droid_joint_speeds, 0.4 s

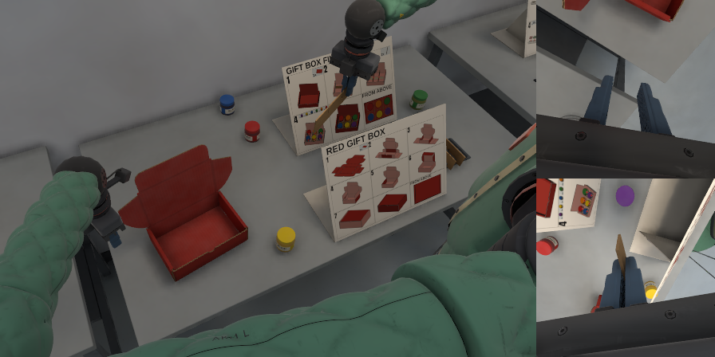R joints 83 64 -99 133 -103 81 -21, 551 -262 350, 0 0 -100, -100 -3 0, 2. L joints 93 56 -118 100 86 -64 -53, 757 389 253, 1 0 -100, -99 13 -1, 30. Torso joints 935. Base. Camera 227 562 1076, 34 -50 -80, -80 -60 4

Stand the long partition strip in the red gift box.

[-0.06, -0.50, 0.08, -0.19, 0.00, 0.08, 0.51, 1.00, -0.01, 0.00, 0.00, 0.00, -0.01, 0.01, 0.00, 0.72, 0.006, 0.000, 0.000, 0.000]
